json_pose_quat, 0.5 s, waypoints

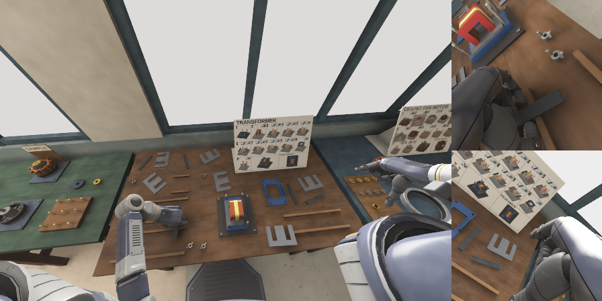R 284 -484 1118, 0 0 -100, 100 8 0, 72, tips 15 -12 123, 15 105 124, 6 43 74, -10 40 66, -21 39 60. L 314 187 813, 0 1 -100, 4 100 1, 17, tips 17 -25 106, 17 -70 107, 7 -43 74, -10 -40 66, -21 -39 59. Base. Camera 109 -9 1540, 65 -7 -76, -10 -99 0
{"right": {"position": [0.284, -0.484, 1.118], "rotation": [0.001, 0.678, 0.735, 0.001], "gripper": 0.072, "thumb": [0.015, -0.012, 0.123], "index": [0.015, 0.105, 0.124], "middle": [0.006, 0.043, 0.074], "ring": [-0.010, 0.040, 0.066], "little": [-0.021, 0.039, 0.060]}, "left": {"position": [0.314, 0.187, 0.813], "rotation": [0.001, 0.020, 1.000, 0.003], "gripper": 0.017, "thumb": [0.017, -0.025, 0.106], "index": [0.017, -0.070, 0.107], "middle": [0.007, -0.043, 0.074], "ring": [-0.010, -0.040, 0.066], "little": [-0.021, -0.039, 0.059]}, "base": [0.000, 0.000, 0.000]}

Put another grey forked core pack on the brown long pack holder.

{"right": {"position": [0.284, -0.485, 1.118], "gripper": 0.071, "middle": [0.006, 0.043, 0.075]}, "left": {"position": [0.342, 0.167, 0.845], "rotation": [0.002, -0.089, 0.996, 0.001], "gripper": 0.028, "thumb": [0.016, -0.017, 0.107], "index": [0.016, -0.077, 0.107], "little": [-0.022, -0.039, 0.059]}}
